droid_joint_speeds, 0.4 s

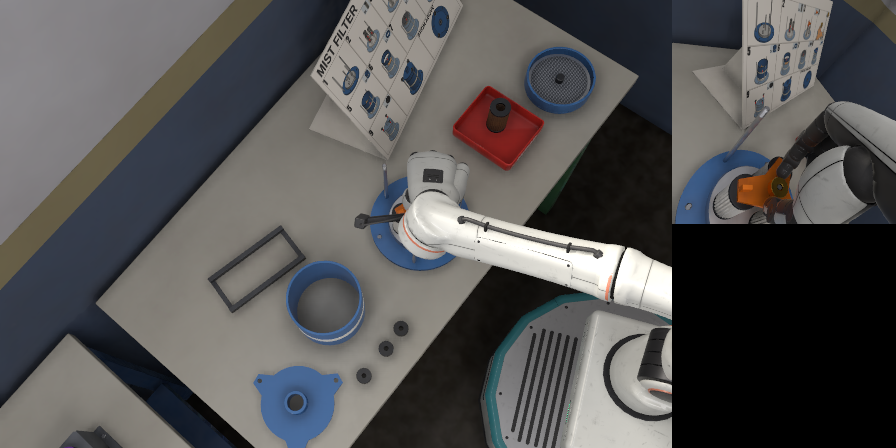R joints 6 4 102 -61 80 65, 574 -173 990, 0 0 -100, 18 -98 0, 14, tips 22 41 176, 22 90 177, 9 63 99, -14 58 88, -31 58 79. Torso joints 390. Camera 474 298 2308, 18 -27 -95, -95 -29 -9

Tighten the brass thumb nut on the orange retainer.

[0.00, 0.00, 0.00, 0.00, 0.00, 0.00, 1.00, -0.034, 0.030, 0.001, 0.034, -0.027, 0.000, 0.000, 0.000, 0.000, 0.000, 0.000, 0.000, 0.000, 0.000, 0.000, 0.000]
